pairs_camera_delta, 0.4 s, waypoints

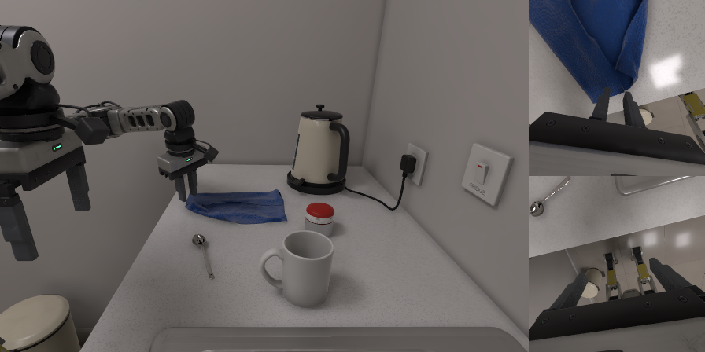R -278 64 404, -2 93 37, 2 37 -93, 110. L -197 45 774, -1 86 51, -62 39 -68, 24. Camera 1275, 2 -93 -37

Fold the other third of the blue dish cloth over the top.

R: position x=+0 y=+0 z=+0 | L: position x=+26 y=-30 z=-19 rotation rx=-10.9 ry=-2.8 rz=+5.3 grip=+5
